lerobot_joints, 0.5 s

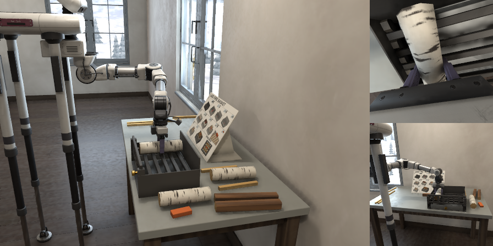R joints 5 92 103 95 89 77 -100, 570 -416 856, 0 0 -100, 0 -100 0, 52. Torso joints 676. Base. Camera 348 -1700 1424, 24 92 -32, 97 -25 2
{"j1.pos": 4.9, "j2.pos": 92.2, "j3.pos": 103.2, "j4.pos": 95.3, "j5.pos": 88.8, "j6.pos": 76.9, "j7.pos": -99.9, "grip.pos": 47, "t1.pos": 676.4, "forward.pos": 0.0, "left.pos": 0.0, "turn_left.pos": 0.0}

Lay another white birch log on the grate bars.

{"j1.pos": 4.7, "j2.pos": 93.1, "j3.pos": 102.4, "j4.pos": 95.6, "j5.pos": 88.0, "j6.pos": 77.6, "j7.pos": -99.9, "grip.pos": 58, "t1.pos": 676.5, "forward.pos": 0.1, "left.pos": 0.0, "turn_left.pos": 0.0}
